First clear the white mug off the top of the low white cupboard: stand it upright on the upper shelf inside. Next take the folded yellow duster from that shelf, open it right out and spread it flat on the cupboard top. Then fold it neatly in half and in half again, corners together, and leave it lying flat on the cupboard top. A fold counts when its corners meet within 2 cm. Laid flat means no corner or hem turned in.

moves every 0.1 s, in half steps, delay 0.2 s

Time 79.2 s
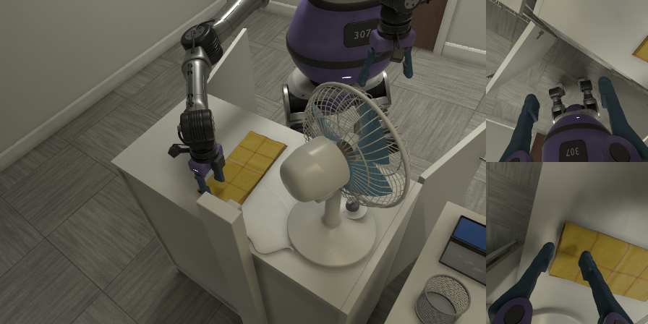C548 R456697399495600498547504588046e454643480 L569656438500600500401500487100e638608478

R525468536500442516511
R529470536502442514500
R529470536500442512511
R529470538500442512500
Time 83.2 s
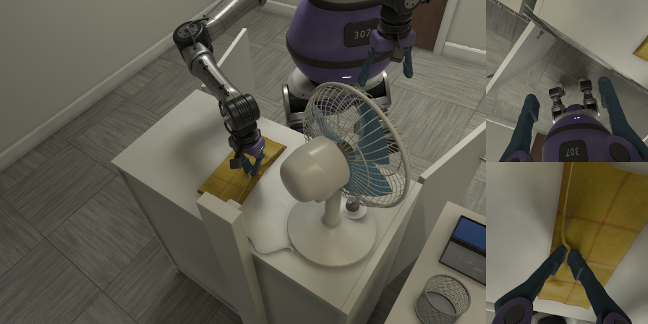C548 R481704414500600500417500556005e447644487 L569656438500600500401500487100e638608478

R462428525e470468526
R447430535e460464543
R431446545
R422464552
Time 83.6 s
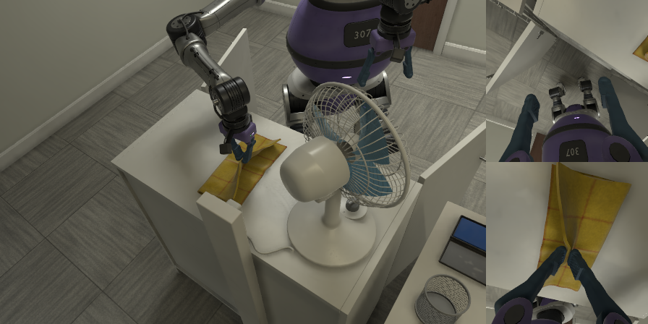C548 R473690419500600499417500556005e441638493 L569656438500600500401500487100e638608478

R415484555
R415502557
R417520555
R422538552
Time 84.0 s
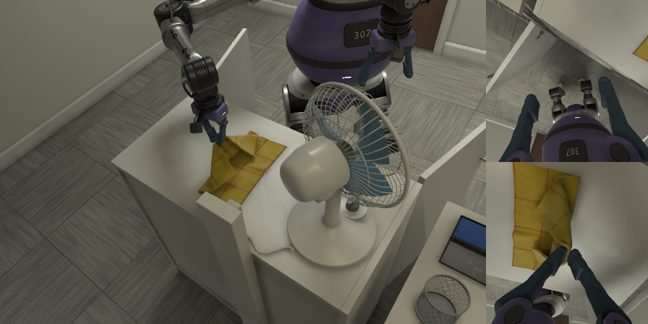C548 R455686432500600499417501556005e431634508 L569656439500600500401500487100e638608478

R433558543
R447570533
R465564521
R480550513500500500509
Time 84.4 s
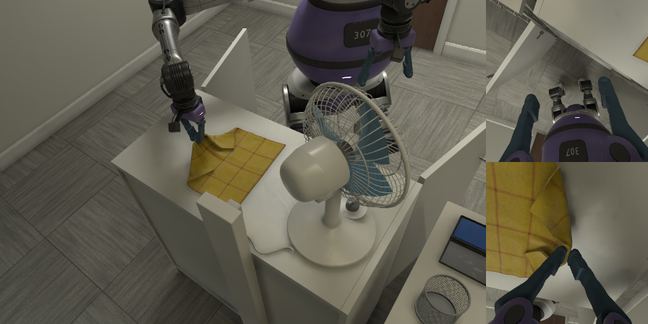C548 R442696441500600500417500556005e427633518 L569656439500600500401500487100e638608478

R491528509
R495506505500500500519
R493496503
R491494505500500502508
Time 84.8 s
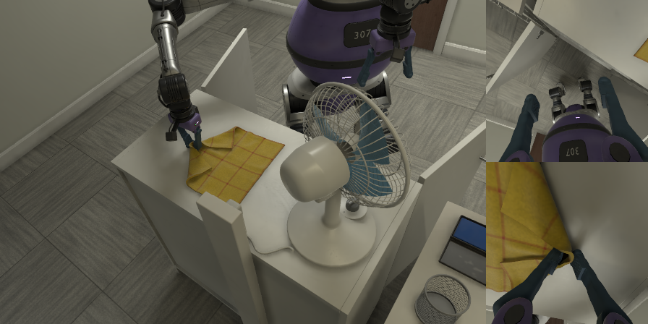C548 R437705443501600500417500556018e427633521 L569656438500600500401500487100e638608478

R491492505
R493484505500500500500
R500464500
R509448495502502502509
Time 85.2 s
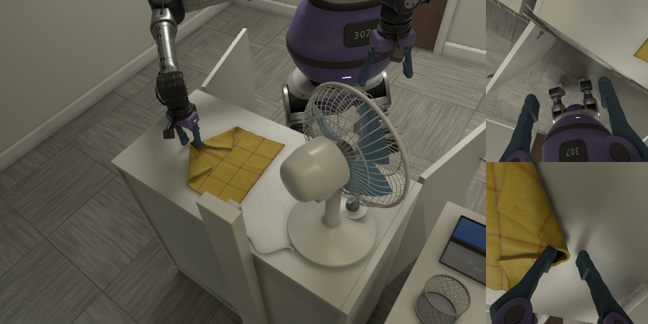C548 R436703444500600500417500556034e426632522 L569656439500600500401500487100e638608478

R515456494507506511500
R519476493509512520510
R523488491512516526500
R524492489512516528509
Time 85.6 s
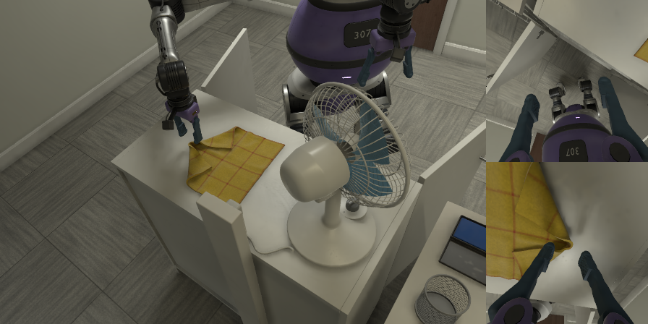C548 R438694444494600503419494558048e426632522 L569656439500600500401500487100e638608478

R524494489512516528500
R523494491513516524505e521506450
R517496492509512520500e520504456
R513496494506508515500
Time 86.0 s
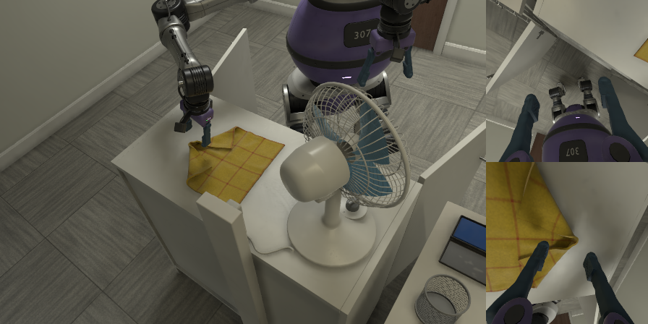C548 R443692442475596514430473566065e430635511 L569656439500600500401500487100e638608478

hold
hold
hold
hold
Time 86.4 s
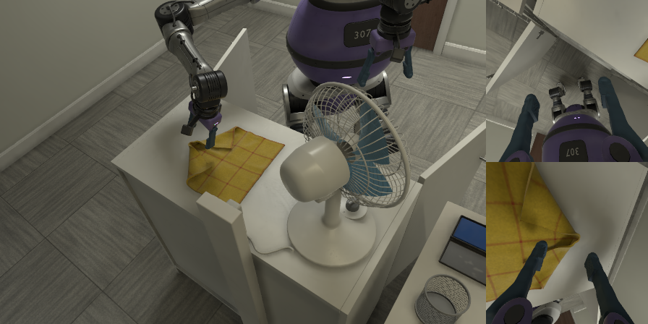C548 R445691440468593519436464568066e433636504 L569656438500600500401500487100e638608478

R500522500507502497500
R499542504509502493500
R499544520507500495500
R498532540
R498516558
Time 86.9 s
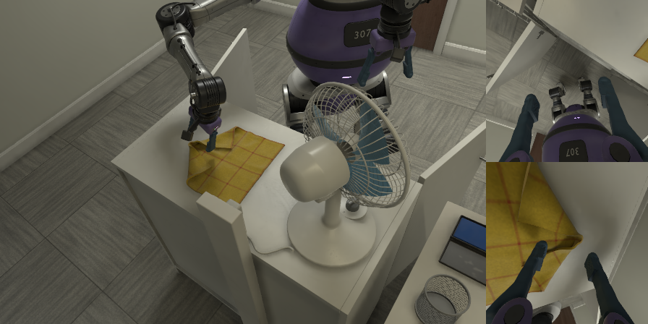C548 R445697441471593523436463567066e434638504 L569656438500600500401500487100e638608478

R496504570
R495498576
R497496578
R497496580
